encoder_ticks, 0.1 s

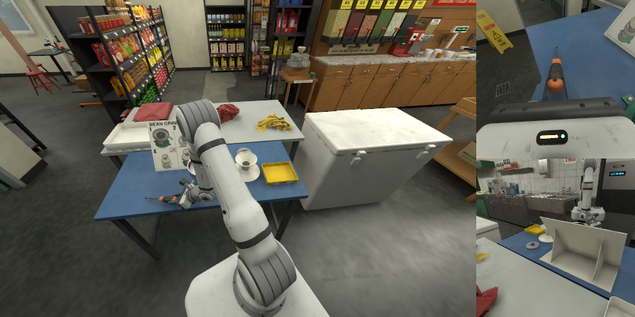R joints -4 47 131 131 59 2, 549 173 854, 54 67 -50, 78 -63 0, 32. Torso joints 521. Camera -4 111 1558, 64 -35 -68, -48 -88 0
2008,2586,3538,3544,2716,2066,32,521

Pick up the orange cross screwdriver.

2008,2584,3539,3543,2716,2067,31,521
